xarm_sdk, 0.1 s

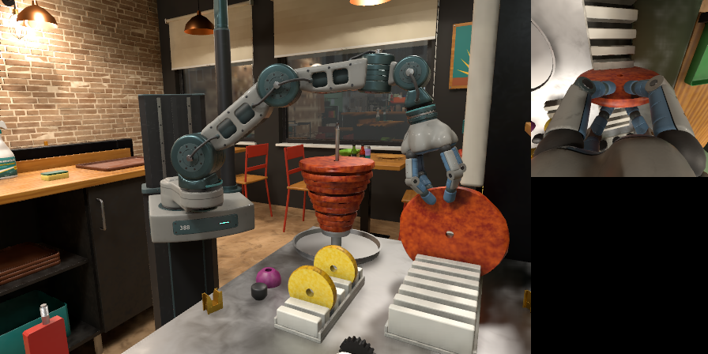R 542 491 196, 21 16 -96, 97 -13 19, 27, tips 0 -22 158, 24 0 157, 0 24 158, -24 0 158. Base. Camera 1122 -96 382, -93 31 -19, 32 95 -3
arm.set_servo_cartesian([542.3, 491.0, 196.3, 169.1, -10.7, 84.4])
arm.set_gripper_position(142)
arm.move_thumb(0.0, -21.9, 158.4)
arm.move_index(23.6, 0.0, 157.4)
arm.move_middle(0.0, 23.8, 158.0)
arm.move_ring(-23.6, 0.0, 158.0)
base.move(0.0, 0.0, 0.0)

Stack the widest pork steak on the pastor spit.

arm.set_servo_cartesian([542.5, 491.1, 196.2, 169.1, -10.7, 84.4])
arm.set_gripper_position(117)
arm.move_thumb(0.0, -17.5, 155.9)
arm.move_index(16.3, 0.0, 155.5)
arm.move_middle(0.0, 18.6, 155.2)
arm.move_ring(-18.1, 0.0, 155.1)
